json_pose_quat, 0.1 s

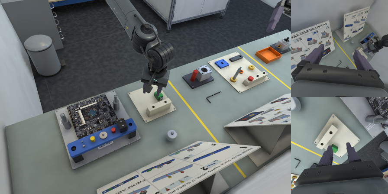R 265 -227 964, -12 4 -99, -75 -66 6, 44. L 495 107 1239, 32 -68 -66, -84 -53 15, 94. Base. Camera 618 -595 1563, -45 43 -79, 62 78 7
{"right": {"position": [0.265, -0.227, 0.964], "rotation": [0.008, 0.908, -0.413, -0.061], "gripper": 0.044}, "left": {"position": [0.495, 0.107, 1.239], "rotation": [0.254, 0.812, -0.413, 0.324], "gripper": 0.094}, "base": [0.000, 0.000, 0.000]}

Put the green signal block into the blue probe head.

{"right": {"position": [0.261, -0.209, 0.956], "rotation": [-0.010, 0.953, -0.303, -0.015]}}
